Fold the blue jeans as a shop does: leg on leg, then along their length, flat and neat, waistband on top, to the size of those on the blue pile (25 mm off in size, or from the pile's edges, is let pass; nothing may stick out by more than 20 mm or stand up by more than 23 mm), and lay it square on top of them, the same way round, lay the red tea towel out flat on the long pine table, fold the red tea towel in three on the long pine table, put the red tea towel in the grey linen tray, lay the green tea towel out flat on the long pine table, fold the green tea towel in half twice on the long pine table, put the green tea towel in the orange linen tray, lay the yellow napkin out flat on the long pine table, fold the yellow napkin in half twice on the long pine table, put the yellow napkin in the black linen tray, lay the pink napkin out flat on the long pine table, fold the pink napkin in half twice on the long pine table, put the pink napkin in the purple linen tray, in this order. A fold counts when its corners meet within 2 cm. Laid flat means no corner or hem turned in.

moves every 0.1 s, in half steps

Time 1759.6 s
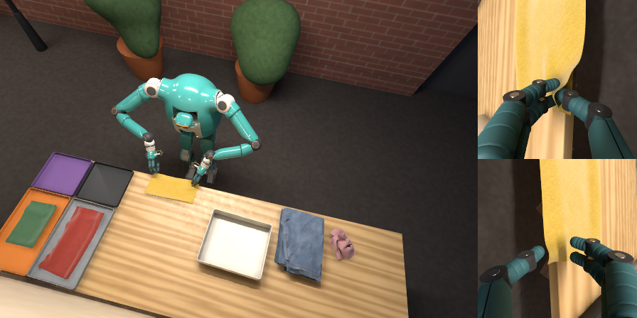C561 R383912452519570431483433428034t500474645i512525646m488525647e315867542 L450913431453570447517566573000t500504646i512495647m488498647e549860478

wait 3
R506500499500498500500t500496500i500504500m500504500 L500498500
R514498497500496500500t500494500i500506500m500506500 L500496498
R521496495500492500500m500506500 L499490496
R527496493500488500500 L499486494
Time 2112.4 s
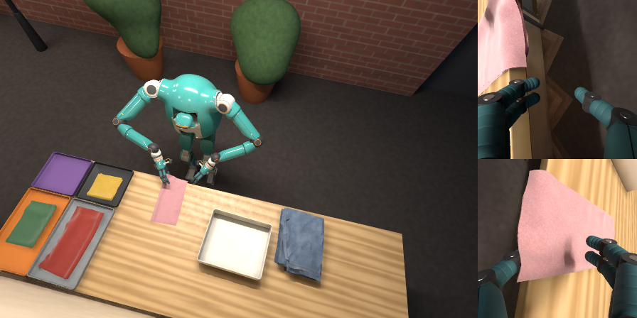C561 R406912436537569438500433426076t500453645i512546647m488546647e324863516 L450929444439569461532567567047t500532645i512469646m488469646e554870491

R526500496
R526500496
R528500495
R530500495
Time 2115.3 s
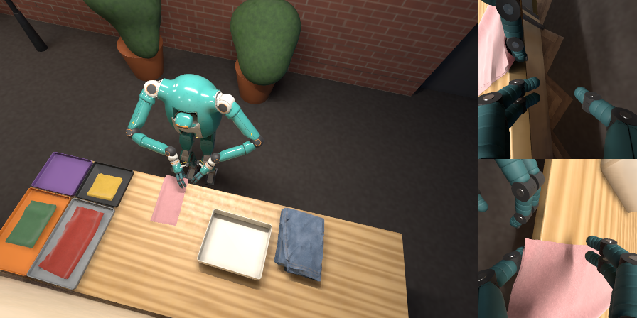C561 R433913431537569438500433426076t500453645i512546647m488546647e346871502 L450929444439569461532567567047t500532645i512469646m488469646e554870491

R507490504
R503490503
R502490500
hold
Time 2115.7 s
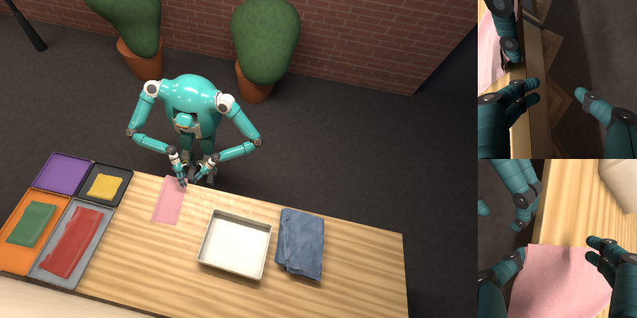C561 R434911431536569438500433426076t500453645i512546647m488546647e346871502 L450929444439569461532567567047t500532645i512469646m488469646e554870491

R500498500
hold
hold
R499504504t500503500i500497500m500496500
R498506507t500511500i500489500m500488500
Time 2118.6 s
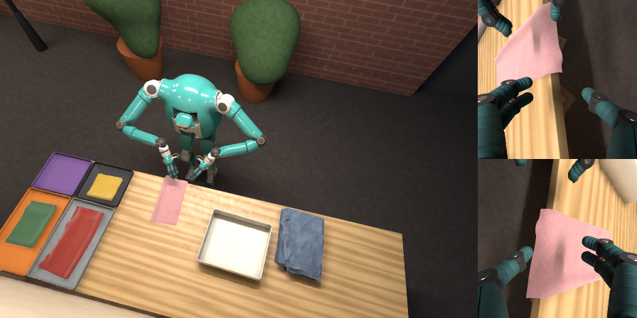C561 R417905443537570439499435424065t500458645i512541646m488541646e329865512 L449907442440570462533565568066t500542645i512459646m488459646e556858484

R462480487508502498500 L461464458505498497500
R471486480508500498500 L461480456506498499500
R474492469508500498500 L466490453506498499500
R476496460506502501500 L469494448505498497500
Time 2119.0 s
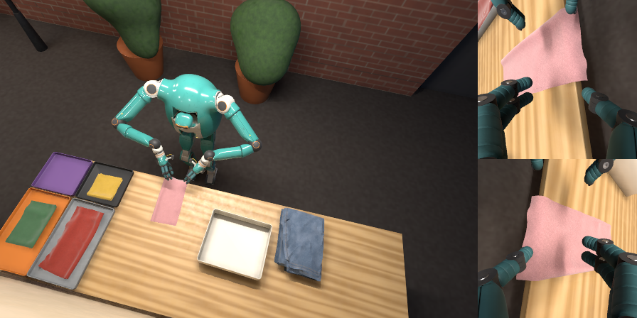C561 R410902438537573443498439421066t500458645i512541646m488541646e324859512 L441902432441573464533562571066t500542645i512459646m488459646e547857474

R474500451506502501500 L472494443503498497500
R475502446508500498500 L472496443504498499500
R473500441508500498500 L470496443506498499500
R475498438506502499500 L466496444505498497500
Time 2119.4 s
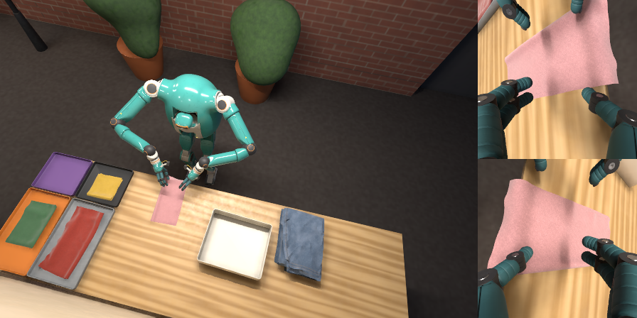C561 R404902427537576447497444418066t500458645i512541646m488541646e325853507 L435901420443575466533558574066t500542645i512459646m488459646e538855466

R477498438506502499500 L466496444503500497500
R479498439506500499500 L468500444504500499500
R481498439504500499500 L470502441504498499500
R483502438 L472504441
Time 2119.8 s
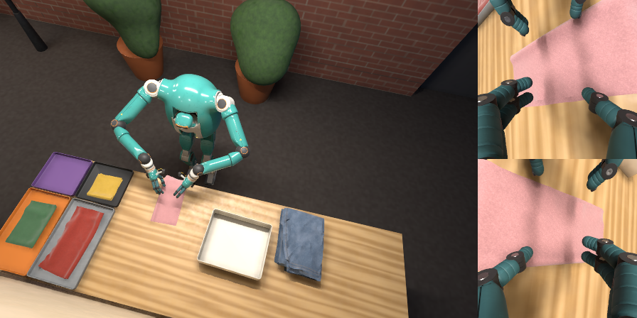C561 R399902413538578450496447415066t500458645i512541646m488541646e330850500 L428901407444577469533555576066t500542645i512459646m488459646e527854459

R483508438502502501500 L471504439
R483510438504502501500 L473508439501498498500
R486510440 L475512440
R488512443502500500500 L478514444
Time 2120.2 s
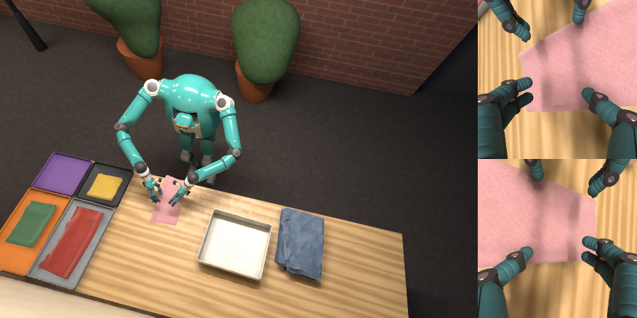C561 R396904400537579451495449414066t500458645i512541646m488541646e338849493 L422903394446578469533554577066t500542645i512459646m488459646e515852455

R491514455 L484516452502500500500
R493516469 L489518464
R493518479 L492520475
R495516487 L494518483
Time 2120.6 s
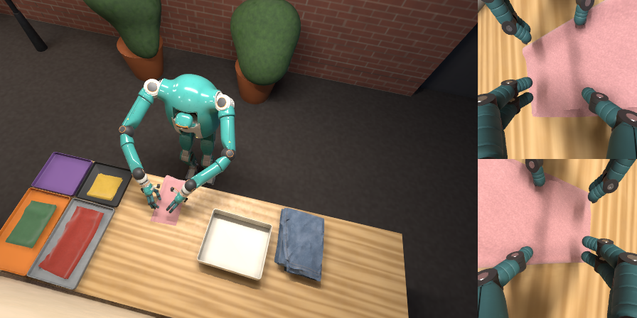C561 R394907392538579452496450414066t500458645i512541646m488541646e345850489 L419907386446579470534553578066t500542645i512459646m488459646e506853454

R498510492 L496510491
hold
R500500500
hold
hold
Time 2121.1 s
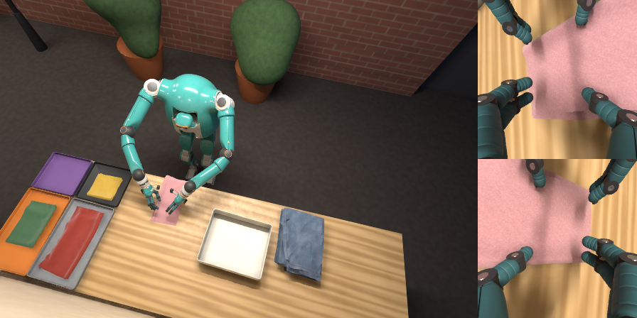C561 R394909391537579452495450414066t500458645i512541646m488541646e346850489 L419908385446578470534553578066t500542645i512459646m488459646e504853454

R500502500 L500504502
R502504501 L500506502
R502506501 L498506500
R502506500 L498504500
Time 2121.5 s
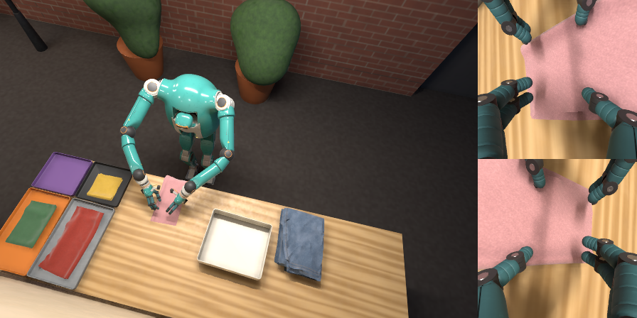C561 R394909391537579452495450414066t500458645i512541646m488541646e346850489 L419909385446578470534553578066t500542645i512459646m488459646e504854454

R502506500 L498504500
R502506501 L498506500
hold
hold
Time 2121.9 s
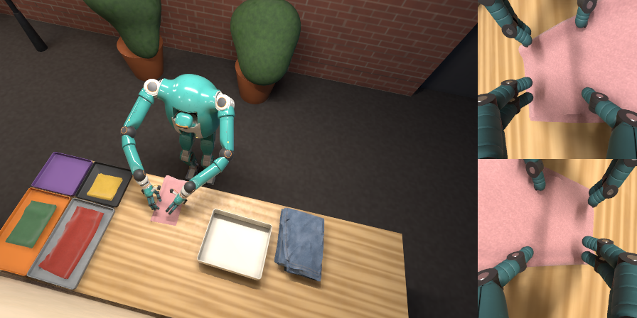C561 R395910392537579452495450414065t500459645i512541646m488541646e347851489 L418910385446578470534553578066t500542645i512459646m488459646e503854454

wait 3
Rt500498501
R500502498 L500502500
R501504498 L500504500t500502501
hold
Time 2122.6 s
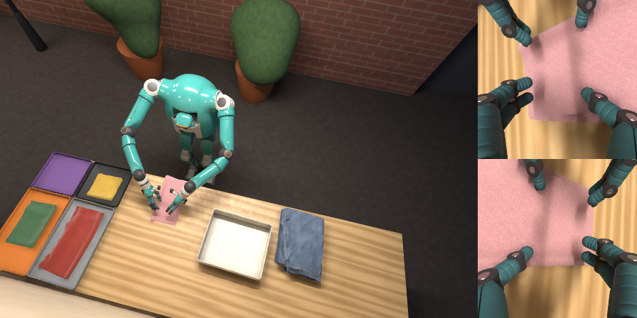C561 R395910392537579452495450414065t500458646i512541646m488541646e347851489 L418910385446578470534553578065t500541645i512459646m488459646e503854454

R502506500
Rt500498500 L498506500
hold
Rt500497500 Lt500504500
L498506499
Rt500496500
Lt500505500
hold
R501504496t500496500 L497506497t500506500
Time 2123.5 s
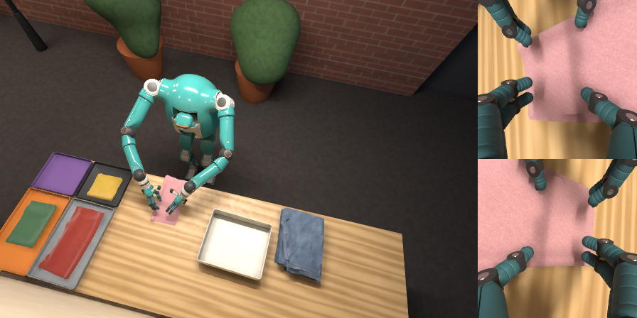C561 R395910392537579452496450414065t500459645i512541646m488541646e347851488 L418910385446579470534553578065t500541645i512459646m488459646e503854454

R501504494t500495500 L497504495t500506501
R500506492 L498506492
R498506490500502502500 L497506488500498498500
R497506486t500498501 L494508485
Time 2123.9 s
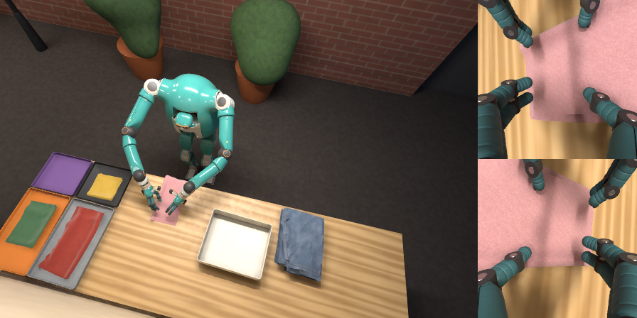C561 R395910391537580452495451413068t500456645i512541646m488541646e348850488 L418910384447579471534552579068t500544646i512459646m488459646e501853454

R496508482499502502500 L493508481
R496508482499502502500 L495508481498498499500
R496508482499502502500t500500501 L495508481t500501500
R496508482499502502500 L495508481498500499500
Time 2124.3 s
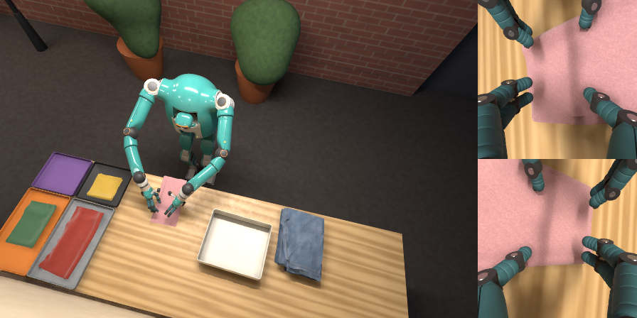C561 R394910387535580452495451413067t500457646i512541646m488541646e352850486 L417910381448580470533551579068t500544646i512459646m488459646e497852453

R496508482499502504500 L495508481500498498500
R496508482 L495508481t500501500
R494508483497502503500t500499500 L495508481498500499500
R494508485497502503500 L496508482498500499500t500500501
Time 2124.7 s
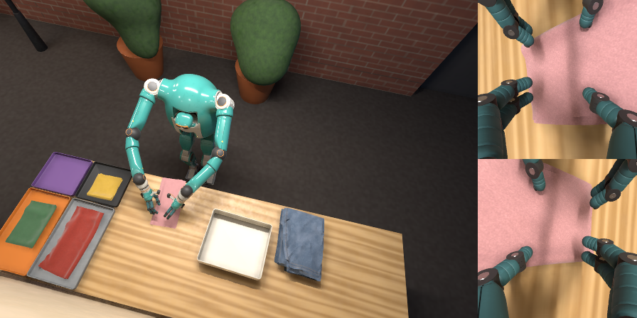C561 R394910384533581452495450413066t500458646i512541646m488541646e355849484 L416910377449581470534551579067t500543645i512459646m488459646e491851453

R495508487t500499500 L495508487
R498508490 L497508488498498499500t500500501
R498508492499500502500
L499508494
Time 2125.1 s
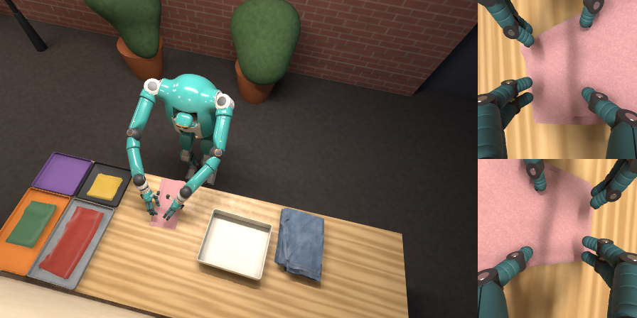C561 R393910383532581451495450413066t500458646i512541646m488541646e358848483 L415910376450581470533550580066t500542646i512459646m488459646e488850453

hold
hold
Lt500501500
L499506496e502484493
R500500498 L501498498e506480492
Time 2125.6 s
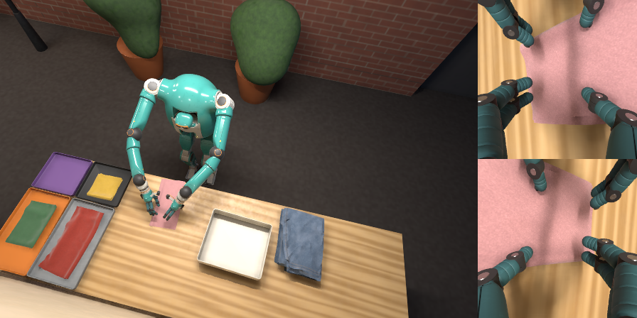C561 R393910383532581451495450413066t500458645i512541646m488541646e358848483 L415910376450581470533550580066t500542646i512459646m488459646e488848452

R500490500 L501486498500502498500e509488494
R499482506 L499480506e515492494
R502482516t500501500 L500480516
R501480529 L504482532499502502500t500500499
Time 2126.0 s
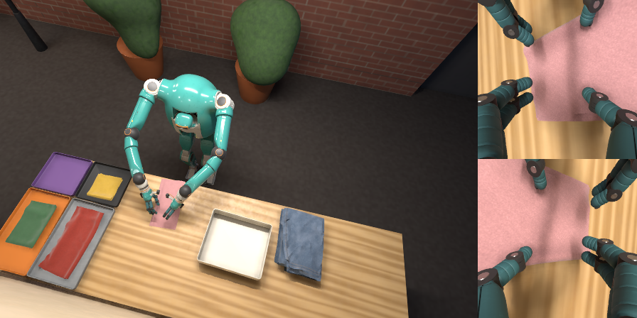C561 R393907384532581451495449414067t500457646i512541646m488541646e353847484 L415906377450581470534550579067t500543646i512459646m488459646e492846451

R502490543501500498500 L510492549
R504496550501498496500 L513498565
R504498552 L515498572500502502500
R503502555501498498500 L511502573
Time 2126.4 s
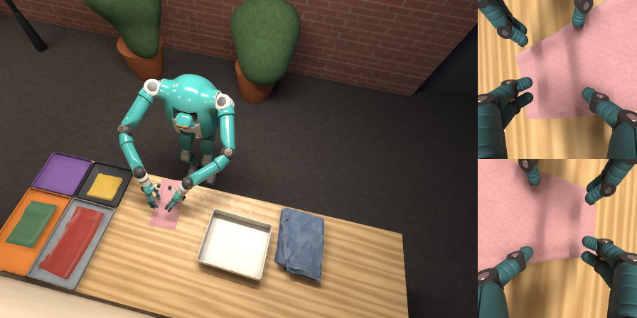C561 R394905394533580451495449414066t500458646i512541646m488541646e342847490 L418904390449581470535552578067t500543645i512459646m488459646e507845451

R501504555501498496500 L506506568500502502500
R500504553501498496500 L505506565
R504504550 L509504564500500502500
R505504548501498498500 L511502561501500504500
